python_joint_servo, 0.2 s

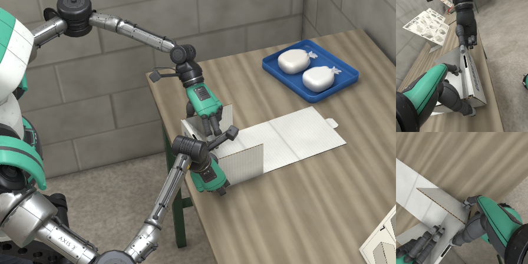R joints 56 42 -48 107 62 -80 134, 541 -72 77, 17 84 -52, 30 -54 -78, 91, tips 15 -7 124, 23 99 125, 7 99 125, -10 40 66, -21 39 60. L joints 100 40 -102 85 122 -48 -37, 547 58 72, -8 -10 -99, -33 94 -7, 96, tips 16 11 123, 24 -106 124, 6 -105 125, -10 -40 66, -21 -39 59. Torso joints 231. Base. Camera 239 -1237 1253, 17 73 -66, 96 -27 -5
right.servo_j([0.977, 0.734, -0.834, 1.864, 1.089, -1.392, 2.346])
right.gripper.move(0.091)
right.move_thumb(0.015, -0.007, 0.124)
right.move_index(0.023, 0.099, 0.125)
right.move_middle(0.007, 0.099, 0.125)
right.move_ring(-0.010, 0.040, 0.066)
right.move_little(-0.021, 0.039, 0.060)
left.servo_j([1.752, 0.702, -1.773, 1.489, 2.130, -0.834, -0.653])
left.gripper.move(0.096)
left.move_thumb(0.016, 0.011, 0.123)
left.move_index(0.024, -0.106, 0.124)
left.move_middle(0.006, -0.105, 0.125)
left.move_ring(-0.010, -0.040, 0.066)
left.move_little(-0.021, -0.039, 0.059)
torso.move(0.231)
base.move(0.000, 0.000, 0.000)

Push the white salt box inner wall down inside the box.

right.servo_j([0.974, 0.726, -0.846, 1.857, 1.078, -1.391, 2.346])
right.gripper.move(0.076)
right.move_thumb(0.010, 0.016, 0.126)
right.move_index(0.023, 0.098, 0.125)
right.move_middle(0.006, 0.092, 0.126)
right.move_little(-0.022, 0.039, 0.059)
left.servo_j([1.751, 0.651, -1.765, 1.419, 2.150, -0.939, -0.708])
left.move_thumb(0.016, 0.012, 0.123)
left.move_index(0.024, -0.104, 0.124)
left.move_ring(-0.010, -0.040, 0.065)
